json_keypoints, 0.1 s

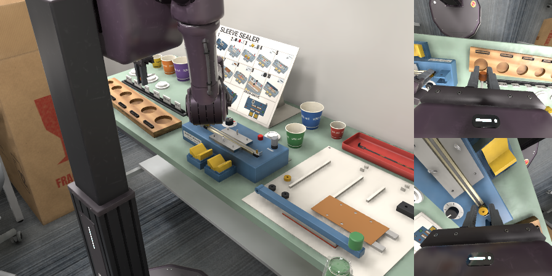R 336 70 82, 0 -1 -100, -85 53 0, 29. L 248 295 198, 0 0 -100, 5 100 0, 17. Base. Camera -479 -870 779, 56 65 -52, 73 -68 -6
{"right": {"points": [336.2, 71.2, 202.4, 357.0, 57.6, 82.5, 315.7, 83.2, 82.3]}, "left": {"points": [248.8, 295.8, 317.9, 249.4, 313.6, 197.8, 247.4, 276.9, 198.0]}, "base": [0.0, 0.0, 0.000]}

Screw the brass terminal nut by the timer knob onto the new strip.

{"right": {"points": [338.3, 70.1, 202.1, 362.3, 65.8, 82.1, 314.4, 73.6, 82.1]}, "left": {"points": [248.9, 295.6, 318.0, 249.0, 305.0, 198.0, 247.9, 285.0, 198.1]}, "base": [0.0, 0.1, 0.000]}
